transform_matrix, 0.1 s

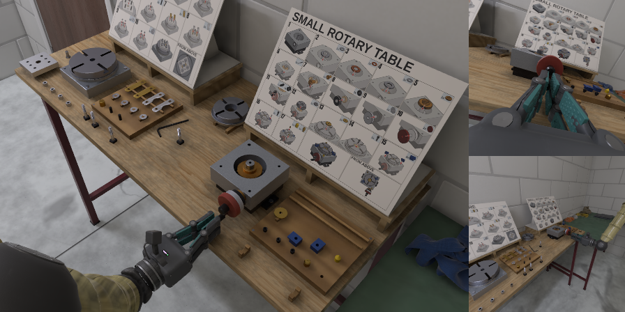R 550 -565 900, 100 -7 0, -7 -100 0, 7. Base. Camera 181 -946 1650, 53 45 -71, 65 -76 0
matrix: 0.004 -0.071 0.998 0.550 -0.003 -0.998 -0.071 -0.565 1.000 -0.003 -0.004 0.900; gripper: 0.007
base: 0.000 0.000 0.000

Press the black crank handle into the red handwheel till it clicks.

matrix: 0.004 -0.070 0.998 0.552 -0.004 -0.998 -0.070 -0.565 1.000 -0.003 -0.005 0.901; gripper: 0.000
